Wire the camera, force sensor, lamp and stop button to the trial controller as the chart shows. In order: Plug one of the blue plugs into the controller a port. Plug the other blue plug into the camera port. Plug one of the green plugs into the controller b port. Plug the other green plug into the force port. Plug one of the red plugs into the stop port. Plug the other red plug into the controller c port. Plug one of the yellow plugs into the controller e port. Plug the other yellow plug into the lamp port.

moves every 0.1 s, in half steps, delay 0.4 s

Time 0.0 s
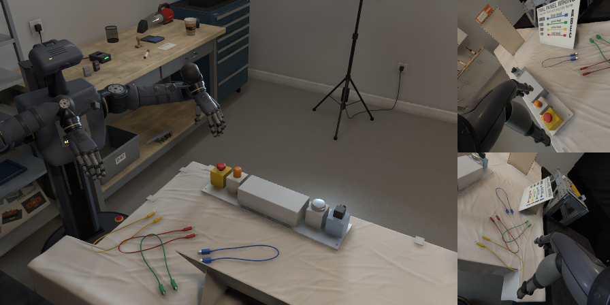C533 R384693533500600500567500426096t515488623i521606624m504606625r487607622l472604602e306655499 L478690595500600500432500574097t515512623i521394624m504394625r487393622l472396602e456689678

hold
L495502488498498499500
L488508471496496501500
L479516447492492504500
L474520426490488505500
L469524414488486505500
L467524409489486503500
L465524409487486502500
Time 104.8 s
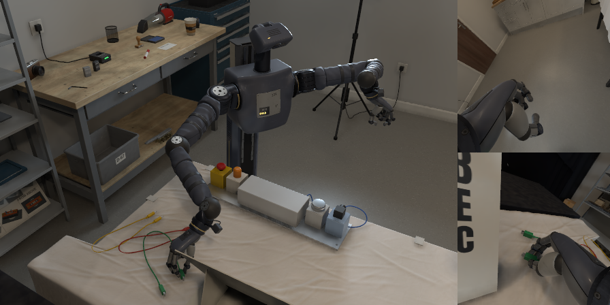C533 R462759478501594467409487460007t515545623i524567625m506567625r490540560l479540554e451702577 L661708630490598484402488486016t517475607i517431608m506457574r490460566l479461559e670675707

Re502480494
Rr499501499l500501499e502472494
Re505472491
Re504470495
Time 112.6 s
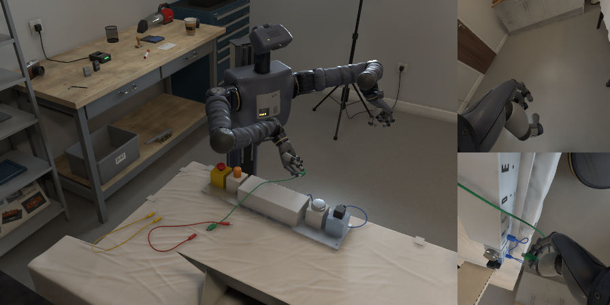C533 R573733584562504421503600508007t515546623i523567625m506567625r490543556l478542551e494688566 L661711630490598484402488486016t517475607i517431608m506457574r490460566l479461559e670677707

hold
hold
hold
hold
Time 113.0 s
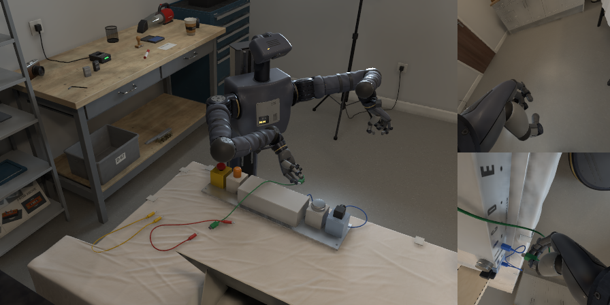C533 R573742584562504421503600508007t515546623i523567625m506567625r490543556l478542551e494697566 L661720630490598484402487486016t517475607i517431608m506457574r490460566l479461559e670686707

hold
R488502486
R476502471501500498500
R469502465503500499500
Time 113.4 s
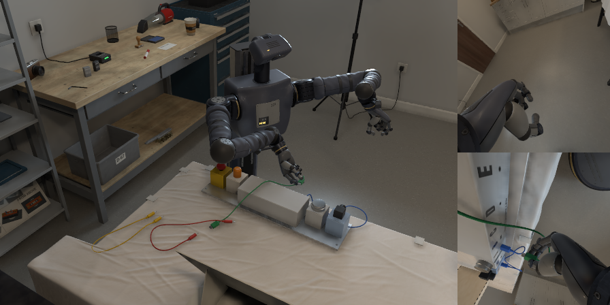C533 R573743584562504421503600508007t515546623i523567625m506567625r490543556l478542551e494698566 L661721630490598484402488486016t517475607i517431608m506457574r490460566l479461559e670687707

R471502465503502499500
R475504467e448494504
R480508470e454496504
R484516478e465506503
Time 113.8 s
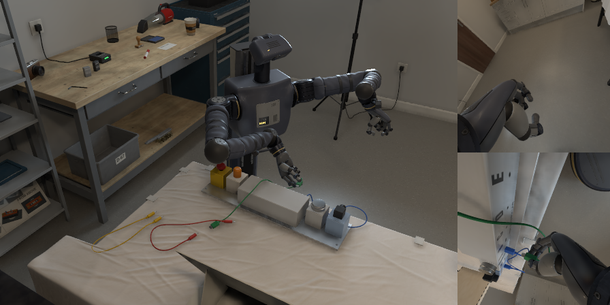C533 R570743581562504421504600508007t515546623i523567625m506567625r490543556l478542551e488698566 L661721630490598484402487486016t517475607i517431608m506457574r490460566l479461559e670687707

R488522486e479512501
R493522489e487508500
R496516492
R496508494
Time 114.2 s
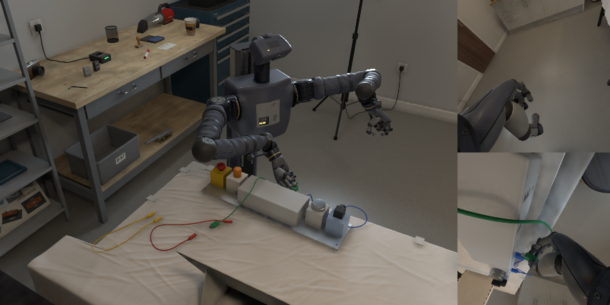C533 R565745573561505421504599509007t515546623i523567625m506567625r490543556l478542551e477697567 L661721630490598484402487486016t517475607i517431608m506457574r490460566l479461559e670687707

R494502492
R494500492
R494500492
R493500489500500500500
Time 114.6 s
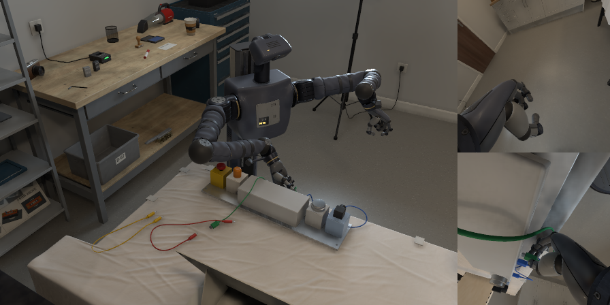C533 R563749571561505421504599509007t515546623i523567625m506567625r490543556l478542551e474699567 L661721630490598484402487486016t517475607i517431608m506457574r490460566l479461559e670687707

R492500487
hold
hold
R499500496
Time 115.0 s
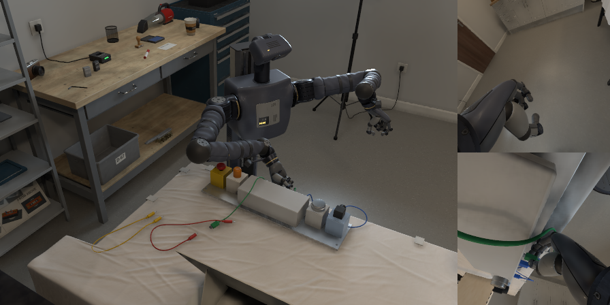C533 R562749570561505421504599510006t514546623i523567625m506567625r490543556l478542551e472699568 L661721630490598484402487486016t517475607i517431608m506457574r490460566l479461559e670687707

R503498503
R503498503
R504498499
R501500496
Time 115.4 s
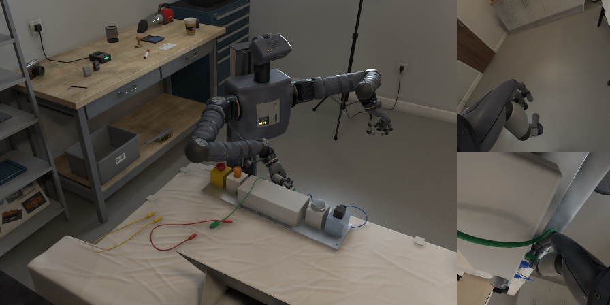C533 R562749570562505422505599510006t513546623i523567625m506568625r490543556l478542551e470699568 L661721631490598484402487486016t517475607i517431608m506457574r490460566l479461559e670687707

R497500495
R494500492
R493498489
R493498489
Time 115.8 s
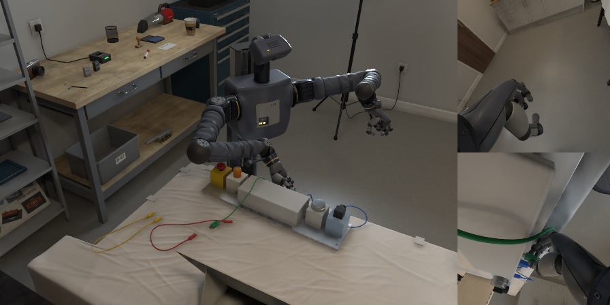C533 R563749570561505421504599510007t515546623i523567625m506567625r490543556l478542551e472700568 L661721630490598484402488486016t517475607i517431608m506457574r490460566l479461559e670687707

hold
R496500492
hold
hold
